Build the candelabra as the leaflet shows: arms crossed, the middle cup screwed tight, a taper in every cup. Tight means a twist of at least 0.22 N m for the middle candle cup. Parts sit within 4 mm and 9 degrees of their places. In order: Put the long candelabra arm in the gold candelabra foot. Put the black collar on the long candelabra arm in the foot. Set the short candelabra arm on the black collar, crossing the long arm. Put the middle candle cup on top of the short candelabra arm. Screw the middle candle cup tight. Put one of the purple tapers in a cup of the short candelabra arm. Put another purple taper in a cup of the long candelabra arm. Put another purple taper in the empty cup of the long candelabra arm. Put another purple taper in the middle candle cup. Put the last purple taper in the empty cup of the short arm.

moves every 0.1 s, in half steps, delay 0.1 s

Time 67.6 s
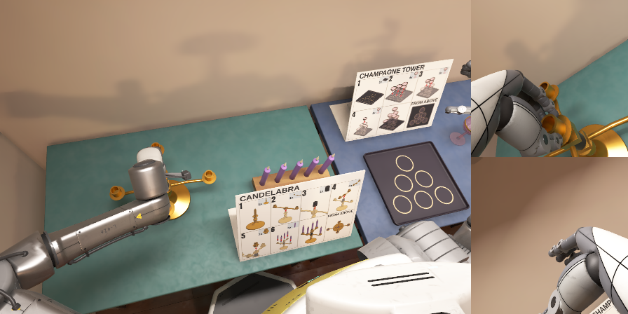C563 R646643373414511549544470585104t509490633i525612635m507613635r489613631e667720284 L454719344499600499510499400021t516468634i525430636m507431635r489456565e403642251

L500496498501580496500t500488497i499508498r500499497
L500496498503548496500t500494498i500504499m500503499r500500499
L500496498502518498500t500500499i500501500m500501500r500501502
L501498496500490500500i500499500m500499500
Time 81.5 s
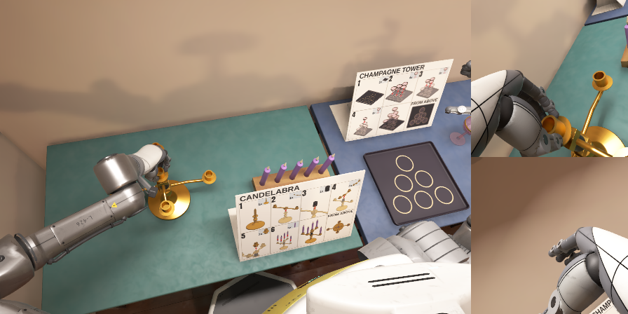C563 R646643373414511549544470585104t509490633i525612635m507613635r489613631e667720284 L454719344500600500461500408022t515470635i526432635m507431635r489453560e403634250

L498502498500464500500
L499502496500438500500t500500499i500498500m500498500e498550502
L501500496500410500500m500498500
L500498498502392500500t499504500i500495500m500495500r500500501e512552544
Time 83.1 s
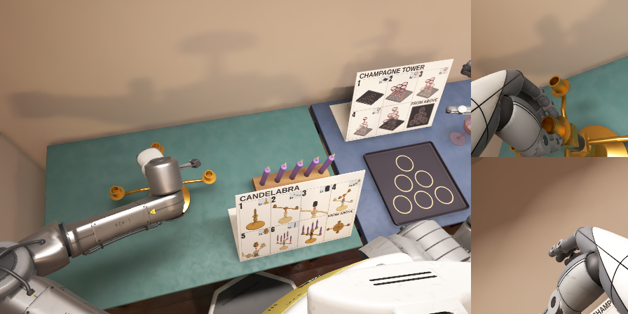C563 R646643373414511549544470585104t509490633i525612635m507613635r489613631e666720284 L455719345500600499549499413021t515469634i525432635m507431635r489456566e407649262

L499498496500616498500t500489497r500499497
L496498497501602496500t500489497r500499497
L496498497503580496500t500490497r500499497
L498496498503548496500t500495499i500502500m500503499r500500499
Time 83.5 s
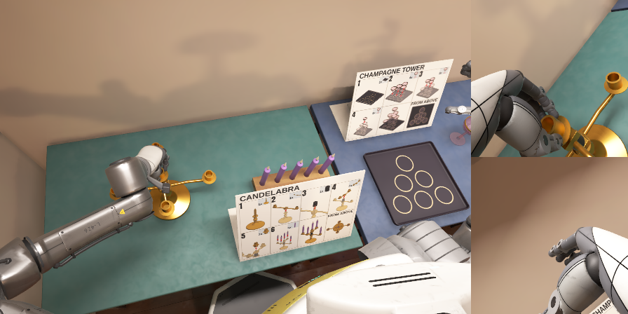C563 R646643373414511549544470585104t509490633i525612635m507613635r489613631e666720284 L455719344499600499475499403021t515469634i525432635m507431635r489455563e403640250

L498496500502518498500t500499500i500499500m500499500r500500502
L498498498500490498500t500500501
L498498498500464500500t500500499i500499500m500498500
L498500498500436500500t500500499i500499500e496552499
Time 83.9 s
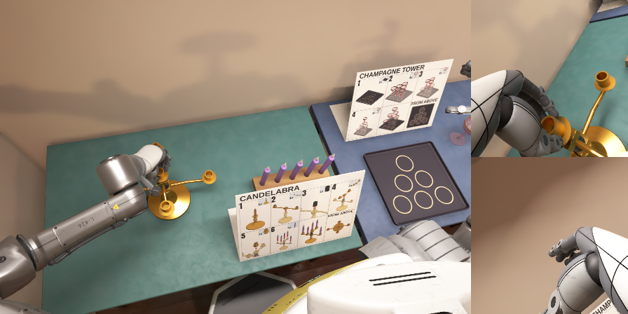C563 R646643373414511549544470585104t509490633i525612635m507613635r489613631e666720284 L455719344500600499472499404024t515471635i526431635m507430635r489455564e403638250

L498500498500410500500i500499500m500498500
L500498498502392500500t499504500i500495500m500495500r500501500e510552544
L502498498502384502500i500494500m500495500r500501503
L502498498502384502500t500497500i500503500m500504500r500501507e537534592
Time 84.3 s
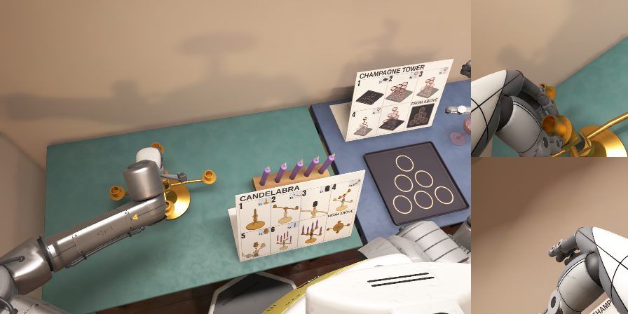C563 R646643373414512549544470585104t509490633i525612635m507613635r489613631e666720284 L454719345501600500543499409032t515474634i526426635m507425635r489456565e405648257

L502500498500384502500i500503500m500504500
L500498498497402504500t501495500m500505500e548522590
L501498496497430504500t500501500i500504500m500504500
L501498496497470504500t500496499i500501500m500501499
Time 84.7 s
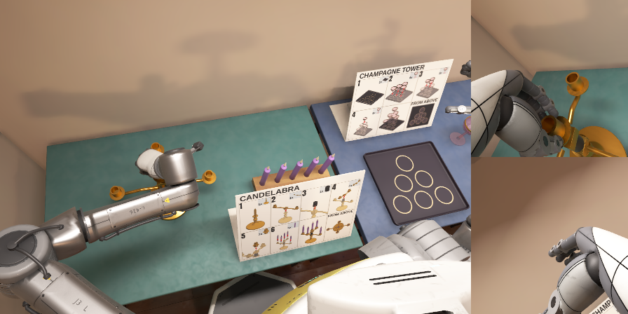C563 R646643373414512549544470585104t509490633i525612635m507613635r489613631e666720284 L454719345501600501590499457025t515471634i526430635m507430635r489456571e413653272

L499500496498514502500t501491498i499503499m500503498r500500497
L499500496498556502500t501487497i499503499m500505498e475482462
Re505502505 L499500496500590500500t501489498i499504499r500500497
L499498496500608500500t501489497r500500497
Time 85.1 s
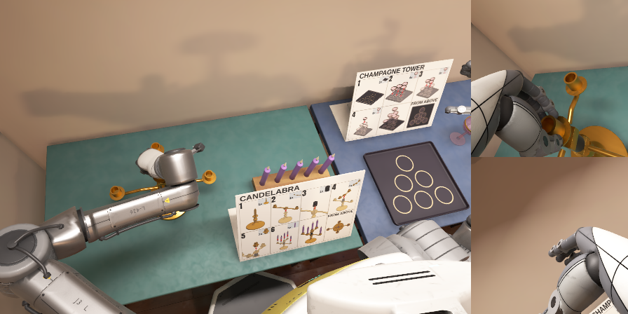C563 R646644373414511549544470585104t509490633i525612635m507613635r489613631e667721284 L455719345500600499572500431022t515469634i525432635m507431635r489456568e409651266

L497498495500614498500t500489497m500505498r500500497
L497500495502614498500t500488497i500505499m500507498r500500497e467466417
L497500495502614498500t500489497r500499497
L498498498500604498500t500489497r500499497
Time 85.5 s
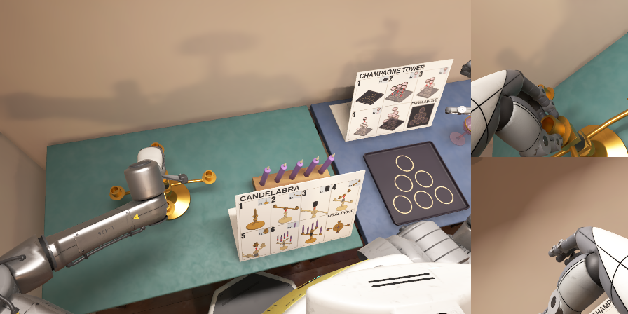C563 R646643373414511549544470585104t509490633i525612635m507613635r489613631e667720284 L455719344499600499499499400022t515469634i526432635m507431635r489456564e403643251

L498498498501580496500t500489498r500499497
L496498499503548496500t500494499i499502499m500503499r500500499e507456507
L496498497502518498500t500499500i500499500m500499500r500501502
L498500498500490498500t500500499
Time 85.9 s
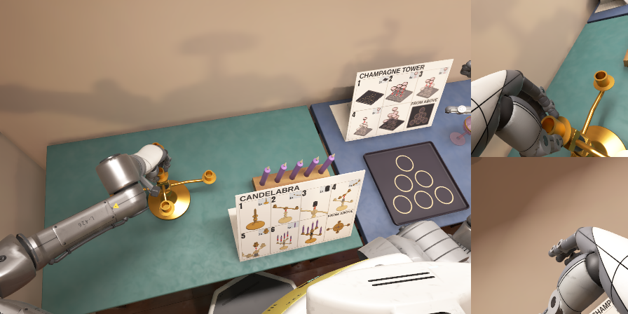C563 R646643373414511549544470585104t509490633i525612635m507613635r489613631e666720284 L455719344500600500462500408023t515470634i526432635m507431635r489455563e403635250

L498500498500464498500i500499500m500499500
L498500498500436500500t500500499i500499500m500499500
L498500498500410500500t500501500i500498500m500498500e502560516
L500498498502392500500t499504500i500495500m500495500
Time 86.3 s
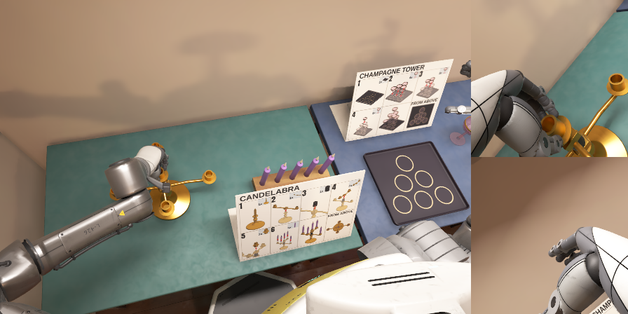C563 R646643373414512549544470585104t509490633i525612635m507613635r489613631e666720284 L454719344501600499493499400025t515471633i526430635m507429635r489456564e402641249

L502498498502386502500i500495500m500496500e526542574
L502498498500384502500t500498501i500503501m500505500r500500507
L502498498500384502500i500503501m500505500e548528602
L503500496497400504500i500504500m500505500
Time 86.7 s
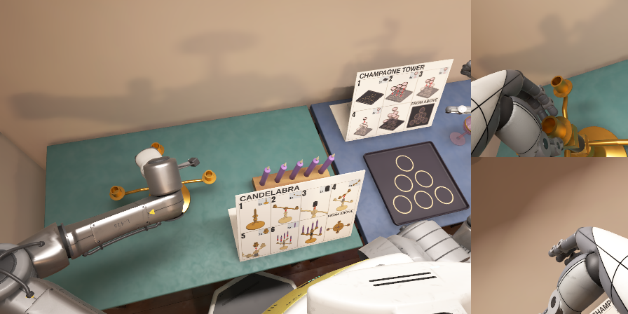C563 R646643373414512549544470585104t509490633i525612635m507613635r489613631e666720284 L454719345502600501575499434026t515472634i526429636m507430635r489456570e409652266

L500498498497428504500t501495500i500504500m500503500r500500502
L501500496497472504500t500496499i499504499m499503499
L501498494498516502500t501491498i499505499m499505498r500500497e497490495
L499498494500558502500t501487496i499506498m499507497
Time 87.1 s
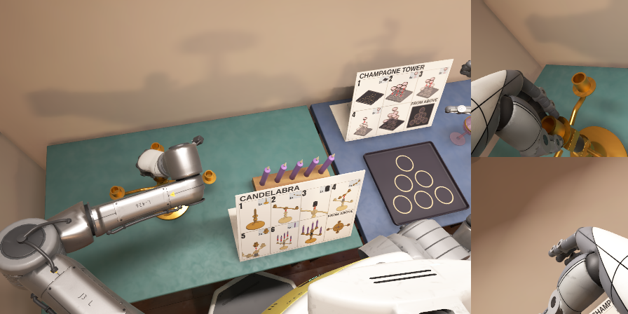C563 R646643373414512549544470585104t509490633i525612635m507613635r489613631e666720284 L454719345501600500589500455022t515470634i525432635m507430636r489456571e413654272

L499498496500590500500t501488497r500500497e463474434
L499500496500608500500t501488497i499507498m500508497r500500497
L499498496500614500500t500488497r500500497e462470410
L499498496500614498500t500488497m500507498r500500497
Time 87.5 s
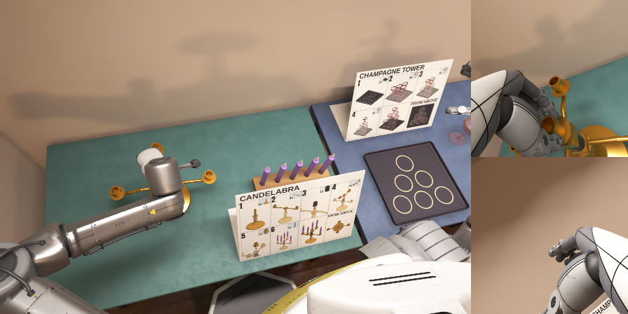C563 R646643373414511549544470585104t509490633i525612635m507613635r489613631e666720284 L455719345499600499539499408021t515469634i526433635m506431635r489456566e405648257

L499498496500614498500t500488497r500499497e480448441
L499498496503602496500t500488497r500499497
L497498495503580496500t500488497i499505499r500499497
L496498497503552496500t500487497r500499497
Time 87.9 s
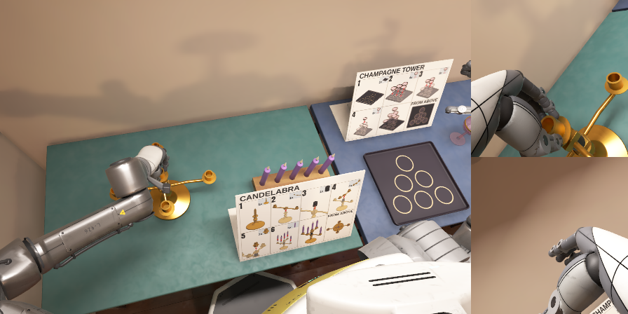C563 R646643373414511549544470585104t509490633i525612635m507613635r489613631e666720284 L455719344500600499470499405021t515469634i525433635m506431635r489455563e403638250

Lt500488497
L498498498500506500500t500488497i499506498r500499498
Lt500487497r500499499
Lt499492498i500504499m500505498
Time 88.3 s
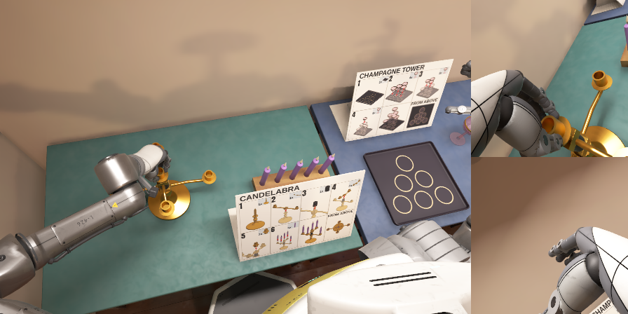C563 R646643373414511549544470585104t509490633i525612635m507613635r489613631e666720284 L455719344500600500460500408021t515469634i525433635m506431635r489454560e403635251

L498498498500498500500t500496499i500502499m500502499
L498498498500496500500t500499500i499500500m500501500r500501501
L498500498500484500500t500501500i499499500m500499500
L498500498500464500500
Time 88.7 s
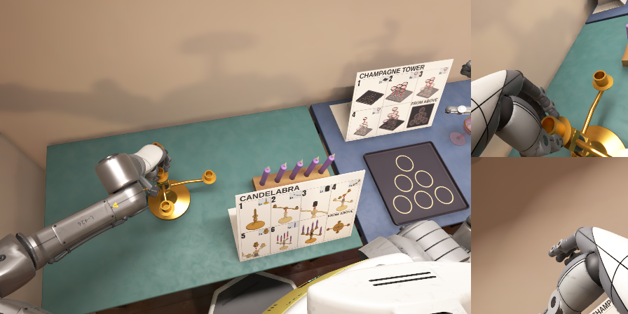C563 R646643373414511549544470585104t509490633i525612635m507613635r489613631e666720284 L455719345500600499465499406023t515471634i525432635m506431636r489454561e403636250

L499500496500436500500i500499500m500499500
L499500496502410500500t500501500i500499500m500498500e500558514
L498498498502392500500t499505500i500495500m500494500
L502498498502386500500t499506500i500491500m500494500r500501505e526544574
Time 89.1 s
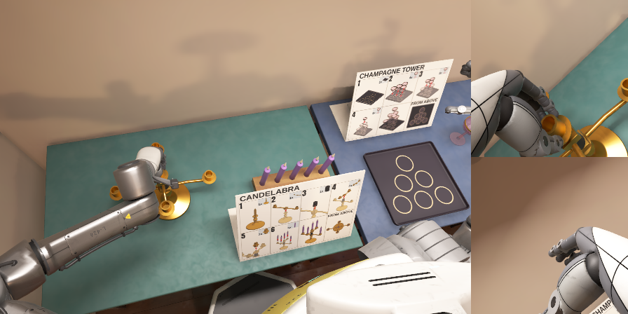C563 R646643373414512549544470585104t509490633i525612635m507613635r489613631e666720284 L454719344501600499513499401026t515472634i525430636m506429636r489455561e403644250

L502500498500384502500t501495500i500501500m501505500r500502510
L502498500499384504500t501493500i500501500m501506500e548528602
Re502500502 L502498498497400504500i500501500
L503498496497430504500t500497499i500502499m500501499e537510566
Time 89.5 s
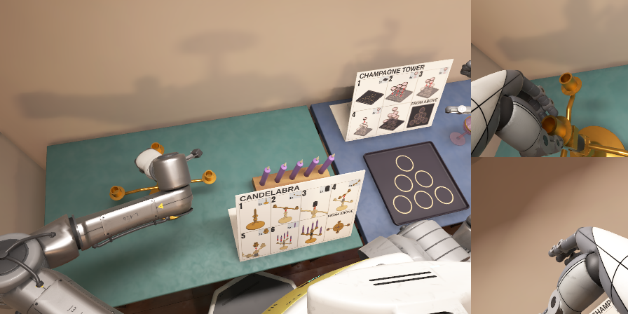C563 R646643373414512549544470585104t509490633i525612635m507613635r489613631e666720284 L454719345501600501586499448026t515471635i525427636m507430636r489457571e411653270

L501500496498472502500t501493498i500505499m499503498r500500499
L501496496500516502500t501489497i499507498m499506497r500500497
L499498496500558502500t501487497i499506499m499507498
L499498496500590500500t501488497r500500497
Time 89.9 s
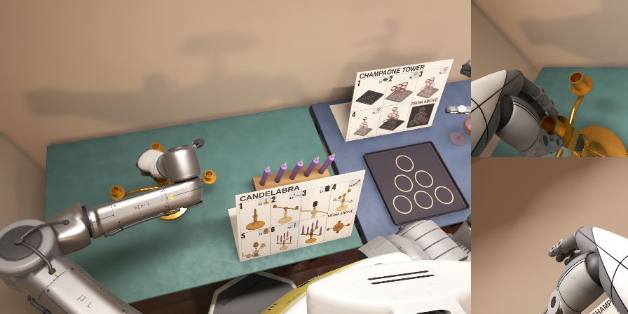C563 R646643373414512549544470585104t509490633i525612635m507613635r489613631e667720284 L455719345500600500583500444022t515469634i525431635m506431635r489457568e411653270

L498498498500606500500t501488497r500500497e459472417
L499498496500614500500t500488497r500500497
L499498496500616498500t500488497r500499497
L498498498501616496500t500488497r500499497e482454441
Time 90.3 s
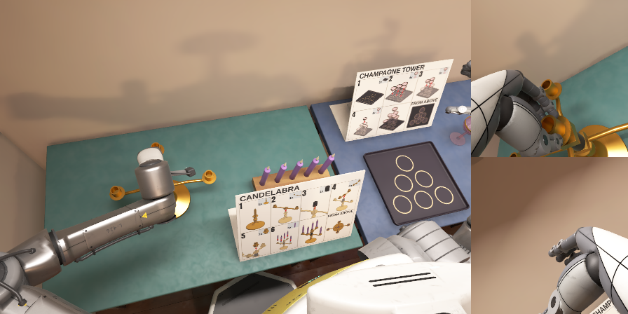C563 R646643373414511549544470585104t509490633i525612635m507613635r489613631e666720284 L455719344499600499529499404021t515469634i525431635m506432635r489456565e405648257

L498498498503602496500t500489497r500499497
L498498498503578496500t500489497r500499497e503436494
L498496498502548498500t500494499i500502500m500503499r500500499
L498496500502518498500t500501500i499500500m500501500r500500502
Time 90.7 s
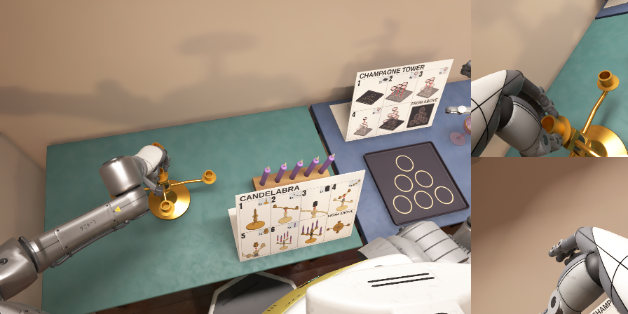C563 R646643373414512549544470585104t509490633i525612635m507613635r489613631e666720284 L455719344500600500463499407021t515469634i525431635m506432635r489455561e403635250

L498498500500490498500i500499500m500499500
L498500498500464498500
L499500496500438500500t500500499i500499500m500498500
L501500496500410500500i500498500m500498500e500558516
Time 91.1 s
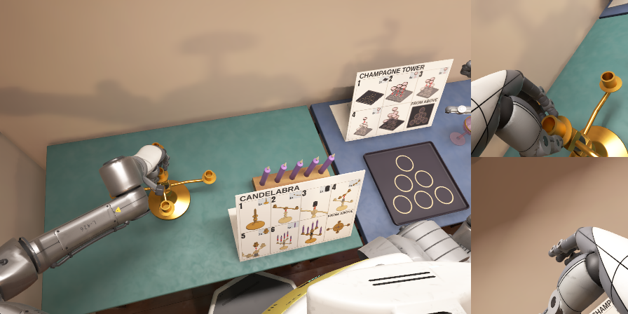C563 R646643373414512549544470585104t509490633i525612635m507613635r489613631e666720284 L454719344500600499485499401025t515471634i525430635m506430636r489455564e402641249

L502498498500390500500t499504500i500495500m500495500r500501500
L502498498502384502500t499505501i500494500m500494500r500501504e526540574
L502500498500384502500t500497501i501504500m501505500r500501508
L502498500500384502500i500505500m501505500
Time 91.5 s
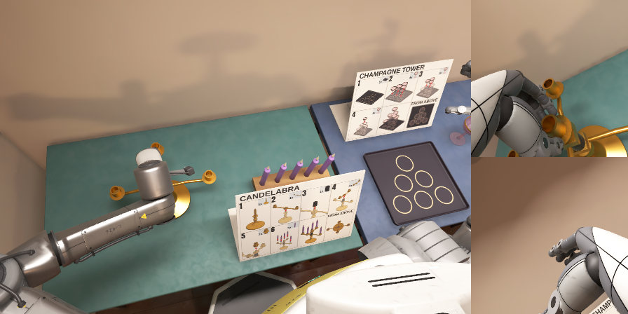C563 R646643373414512549544470585104t509490633i525612635m507613635r489613631e666720284 L454719345502600500560499420032t514474634i525425635m506426636r489456568e407650261

L502498498498400502500t501493500i500505500m501506500r500500504e548528590
L501498496497430504500t500498500m500501500
L501498496497472504500t501493498i500502499m500504498r500500499
L501500496497516504500t501488497i500504499m499506497r500500497
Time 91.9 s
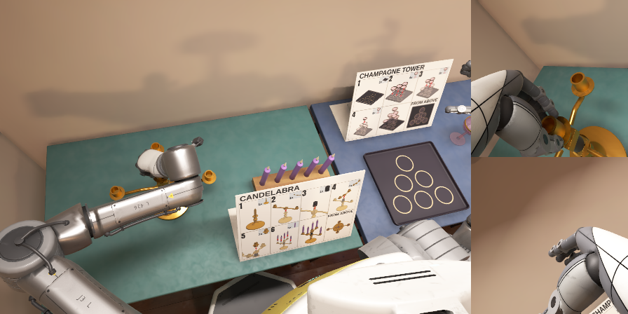C563 R646643373414512549544470585104t509490633i525612635m507613635r489613631e666720284 L454719345501600501592500460024t515470635i525430635m507430636r489456571e413655273

L499500496500556502500t501488497i499504499m500507497e477482462
L499500496500588500500t501491497m500505498r500500497
L499498496500608498500t501490497m500506498r500500497e456472411
L497498495500614498500t501488497i500504499r500500497
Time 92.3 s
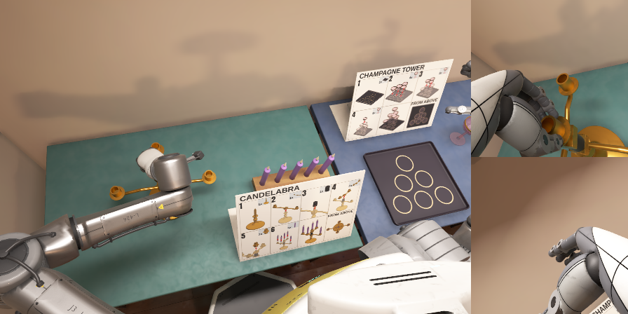C563 R646643373414511549544470585104t509490633i525612635m507613635r489613631e666720284 L455719345500600499565500424022t515469634i525431635m507431635r489456568e409652266

Re502500502 L497498495502614498500t501487497m500507498r500500497e471462421
L499498496502614498500t501487497r500499497
L499498496500602498500t501487497r500499497
L498498498501580496500t501487497r500499497
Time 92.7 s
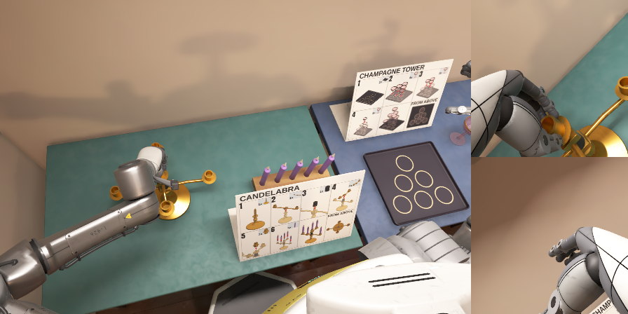C563 R646643373414511549544470585104t509490633i525612635m507613635r489613631e666720284 L455719344499600499482499402022t515469634i526432635m507431635r489456564e403641250

L498498500503548496500t500494499i499502500m500504499r500500499
L498498500502518498500t500499500i500501500m499500500r500501502
L498500498500490500500t500500499i500499500m500499500
L498500498500464500500m500499500e496526497
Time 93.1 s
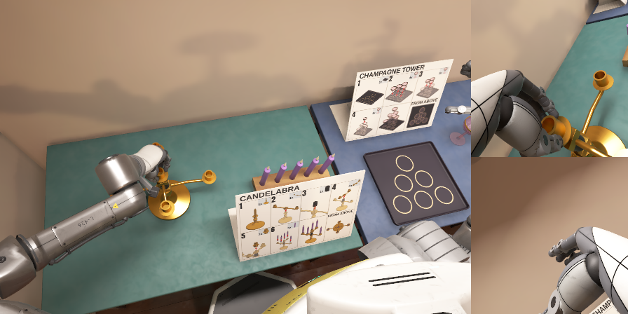C563 R646643373414511549544470585104t509490633i525612635m507613635r489613631e666720284 L455719344500600500465500406024t515471634i526431635m506431636r489456564e403637250

L499500496500436500500t500500499i500498500m500498500
L500498498500410500500t500501500i500498500
L500500498502392500500t499504501i500495500m500494500
L500498498502386500500i500494500m500494500r500500503e524544570
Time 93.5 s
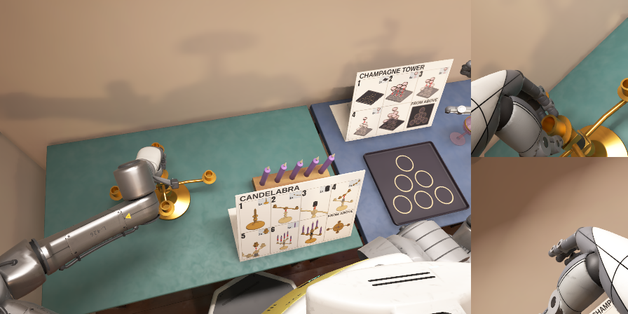C563 R646643373414512549544470585104t509490633i525612635m507613635r489613631e666720284 L454719345501600499523499403028t515472634i526428635m507428636r489456565e403648253

L502500498500384502500t500497500i500504500m500505499r500500507
L502498498500384502500t501493500i500504501m500506500e548528602
L503498496499402504500i500505500
L501498496497430504500t500499500
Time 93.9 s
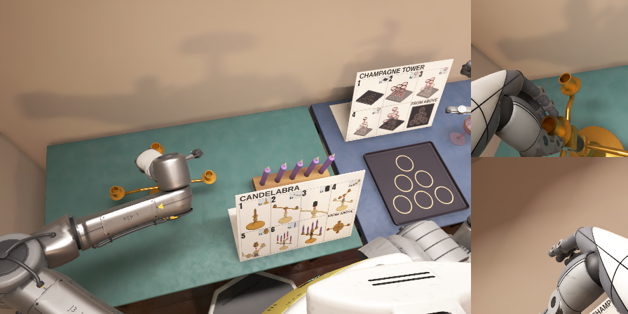C563 R646643373414512549544470585104t509490633i525612635m507613635r489613631e667720284 L454719345502600501581499442025t515471635i526430636m507430636r489456571e409653266

L499500496498470502500t500495498i500503499m500503498r500500499
L499500496498516502500t501490497i499504499m500506497r500500497
L499500496498558502500t501489497i499504499e477480462
L499498496500588500500t501491498r500500497
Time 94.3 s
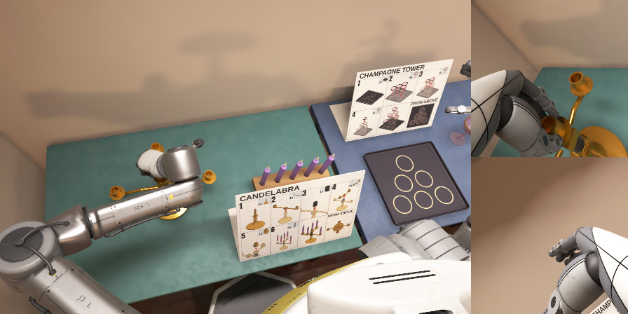C563 R646643373414512549544470585104t509490633i525612635m507613635r489613631e666720284 L454719345500600500583500444022t515469634i525432635m507431635r489456569e411654269

L499498496500606500500t501490498r500500497e457470415
L499498496500614500500t501488497i500504499m500505498r500500497
Re501500504 L499498496500616498500t501488497m500506498r500500497e471460421
L499498496500616498500t500488497r500499497
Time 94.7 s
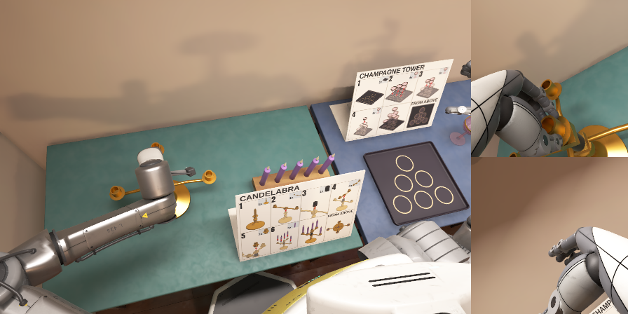C563 R646643373414511549544470585104t509490633i525612635m507613635r489613631e667720284 L455719345499600499520499402021t515469634i526433635m507431635r489456565e404647254

L499498496502604498500t500488497r500499497
L498498498503580496500t500489497r500499497
L498496498503550496500t500489497r500499497e509448509
L498496498500522498500t500488497
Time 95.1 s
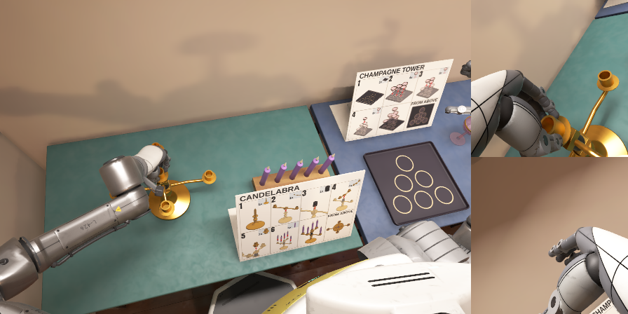C563 R646643373414511549544470585104t509490633i525612635m507613635r489613631e666720284 L455719344500600500463500407021t515469634i526433635m507431635r489455562e403636250

Lt500488497r500499499
L498498498t500488497r500499499
Lt500488497
Lt500494499i499502499m500503499
L498498498502496500500t500501500i500501500m500501500r500501501
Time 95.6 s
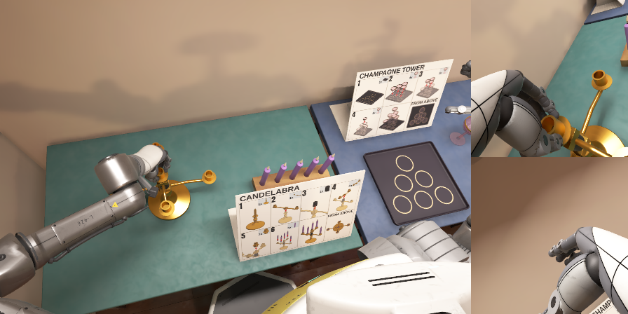C563 R646643373414511549544470585104t509490633i525612635m507613635r489613631e667720284 L455719344500600499460499408021t515469634i526432635m507431635r489454560e404634251

L498498498500484500500i500499500m500499500
L498500498500464500500
L498500498500438500500t500501500i500499500m500499500
L501500496500410500500i500498500m500498500
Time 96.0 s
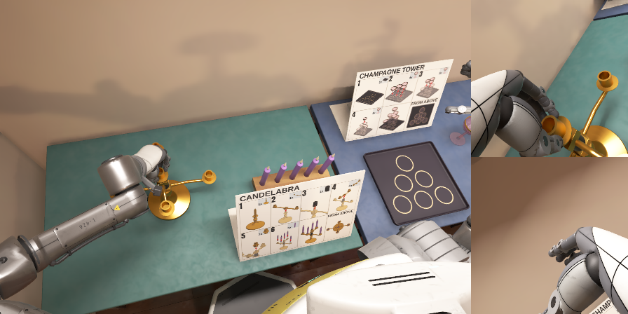C563 R646643373414512549544470585104t509490633i525612635m507613635r489613631e667720284 L454719345500600499478499403024t515471634i526431635m507430635r489455561e402641249

L500498498502390500500t499505500i500494500m500495500e512556546
L502498498502384502500i500492500m500495500r500501505
L502500498500384502500t501495500i500504500m500505500r500502510
L502500498500386502500t501494500i500504500m500505500e548530602
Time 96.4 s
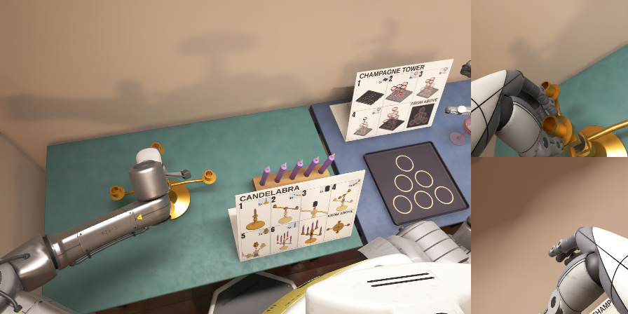C563 R646643373414512549544470585104t509490633i525612635m507613635r489613631e667720284 L454719344501600500543499410033t514475634i526426635m507425635r489455562e405649257

L503500496499402504500t501494500m500505500
L501498496497428504500t500499500i499504500m500503500r500500502
L501498496498470502500t500495499i499502500m500503499
L499498496498516502500t501490498i499504499m499505498r500500497
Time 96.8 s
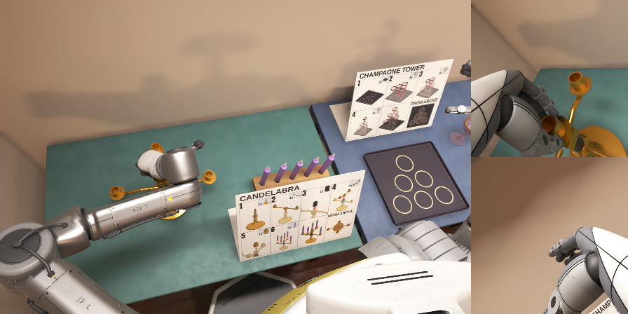C563 R646643373414512549544470585104t509490633i525612635m507613635r489613631e667720284 L454719345501600501592499460024t515471635i526431636m507430636r489457571e413655273

L499498496500558502500t501486496i499505498m499506497e479480465
L499498496500588500500t501487496
L499498496500608500500t501486497i500506499m500506498r500500497e458470413
L499498496500614500500t501487497r500500497
